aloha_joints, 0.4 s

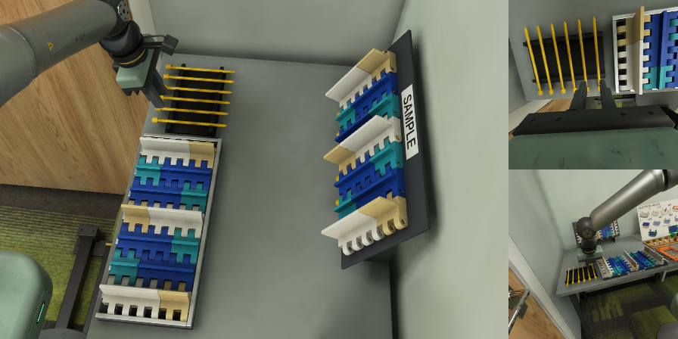R joints -49 33 27 87 -33 59 88, 310 529 909, 26 5 -97, -1 -100 -5, 22. Torso joints 401. Base. Camera 569 -123 1695, -5 53 -84, 99 10 0
[-0.853, 0.573, 0.475, 1.526, -0.568, 1.034, 1.539, 0.20, 0.401, 0.000, 0.000, 0.000]

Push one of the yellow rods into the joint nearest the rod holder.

[-1.164, 0.755, 0.327, 1.326, -0.889, 1.059, 1.864, 0.20, 0.400, 0.000, 0.000, 0.000]
